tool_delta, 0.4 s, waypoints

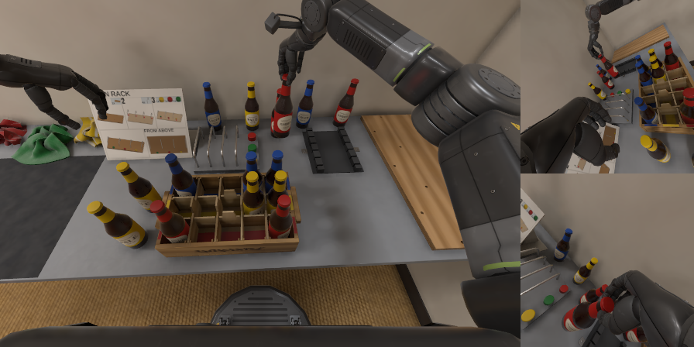R 80 307 592, 0 100 0, -30 0 95, 19, tips 16 31 124, 21 65 125, 4 64 125, -13 59 121, -28 60 109. L -378 279 368, 7 100 5, -82 9 -57, 40, tips 15 -19 125, 21 -74 125, 4 -74 126, -13 -75 122, -28 -76 110. Base. Head 0 52. Camera 1423, 0 79 61, 100 0 0

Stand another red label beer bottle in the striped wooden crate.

R557479463500500486485t501514495i500491497m501493498r500500500l500500500 L500500500500500500501t500500500m500500500r500500500l500501500 B500500500 E499500
